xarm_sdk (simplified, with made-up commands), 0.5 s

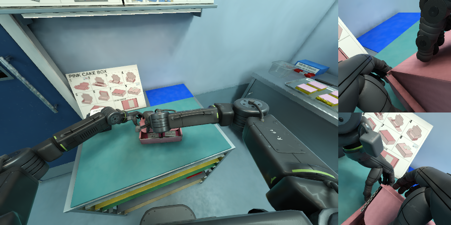R 503 81 990, 12 27 -95, 96 22 19, 69, tips 13 -3 104, 17 79 105, 4 79 105, -11 80 102, -23 80 90. L 576 122 915, -11 -41 -91, -97 26 0, 60, tips 12 -3 104, 18 -75 106, 3 -76 105, -11 -76 102, -23 -76 91. Base. Head -5 46. Camera 134 -6 1452, 69 -6 -72, -9 -100 0
right.set_servo_cartesian([503.4, 80.6, 990.0, 168.9, -13.4, 105.6])
right.set_gripper_position(733)
right.move_thumb(13.1, -2.9, 104.1)
right.move_index(17.3, 79.2, 105.2)
right.move_middle(3.7, 79.3, 105.2)
right.move_ring(-10.7, 80.0, 102.2)
right.move_little(-22.8, 79.8, 89.9)
left.set_servo_cartesian([575.5, 121.6, 915.2, -179.8, -25.1, -105.0])
left.set_gripper_position(634)
left.move_thumb(12.5, -2.9, 104.4)
left.move_index(17.6, -75.3, 105.6)
left.move_middle(3.4, -75.8, 105.0)
left.move_ring(-10.9, -76.3, 102.3)
left.move_little(-22.9, -75.8, 91.4)
base.move(0.0, 0.0, 0.0)
head.move(-5.1, 46.1)

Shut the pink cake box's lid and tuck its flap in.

right.set_servo_cartesian([510.9, 81.0, 985.3, 169.4, -13.5, 105.4])
right.set_gripper_position(684)
right.move_thumb(12.1, 1.2, 104.1)
right.move_index(17.3, 79.0, 105.1)
right.move_middle(3.7, 79.3, 105.1)
right.move_ring(-10.7, 80.1, 102.2)
right.move_little(-23.1, 80.8, 89.5)
left.set_servo_cartesian([575.8, 121.7, 915.0, -179.9, -25.1, -104.9])
left.set_gripper_position(631)
left.move_thumb(12.6, -3.3, 104.4)
left.move_middle(3.3, -76.0, 105.0)
left.move_ring(-10.8, -75.9, 102.2)
left.move_little(-23.0, -76.8, 90.8)
base.move(0.1, -0.1, 0.0)
head.move(-5.3, 46.0)
